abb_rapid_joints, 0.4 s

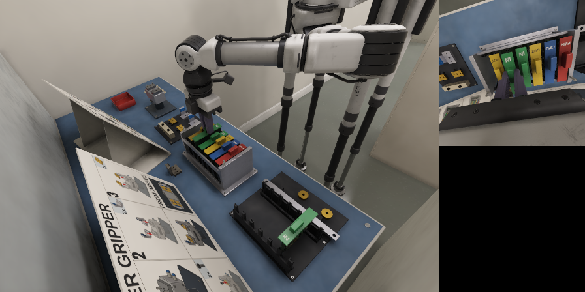R joints -55 104 85 113 -105 -89 -58, 682 -27 132, -1 0 -100, 2 100 0, 11. Torso joints 633. Base. Camera 940 423 535, -39 -62 -68, -77 62 -12
MoveAbsJ [-54.8,103.7,85.0,113.4,-105.0,-89.4,-57.9], vmax, fine, tool0;
g_MoveTo 11.1;
Set_torso [633.0];
Set_base [0.0,0.0,0.0];

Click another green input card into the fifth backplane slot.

MoveAbsJ [-55.0,103.3,85.4,113.9,-104.1,-88.8,-58.1], vmax, fine, tool0;
g_MoveTo 0.1;
Set_base [-0.2,-0.1,0.0];
